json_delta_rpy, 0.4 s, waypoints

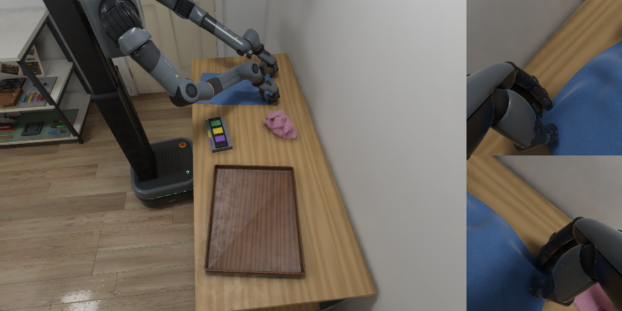R 635 -166 17, 1 0 -100, 98 -19 1, 24, tips 17 26 124, 25 66 125, 6 66 125, -13 40 67. L 697 26 16, 1 0 -100, -92 39 -1, 22, tips 17 -28 123, 25 -67 124, 6 -66 123, -13 -41 66. Base. Camera 209 -1118 953, 14 57 -81, 97 -25 -1

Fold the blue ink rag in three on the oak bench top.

{"right": {"position": {"x": 0.6, "y": -1.1, "z": -2.9}, "rotation": {"roll": -0.1, "pitch": 0.0, "yaw": -0.1}, "grip": 0.00, "thumb": {"thumb_x": 1.9, "thumb_y": 20.4, "thumb_z": -6.4}, "index": {"index_x": -1.1, "index_y": -12.8, "index_z": -3.7}, "middle": {"middle_x": 0.0, "middle_y": -11.8, "middle_z": -4.2}, "ring": {"ring_x": 0.0, "ring_y": 0.0, "ring_z": -3.0}}, "left": {"position": {"x": 0.8, "y": -0.4, "z": -2.7}, "rotation": {"roll": -0.1, "pitch": -0.1, "yaw": 0.0}, "grip": 0.00, "thumb": {"thumb_x": 2.3, "thumb_y": -23.8, "thumb_z": -6.8}, "index": {"index_x": -0.8, "index_y": 15.0, "index_z": -3.4}, "middle": {"middle_x": 0.0, "middle_y": 13.0, "middle_z": -3.0}, "ring": {"ring_x": 0.0, "ring_y": 0.0, "ring_z": -4.2}}, "base": {"forward": 0.1, "left": 0.0, "turn_left": 0.0}}
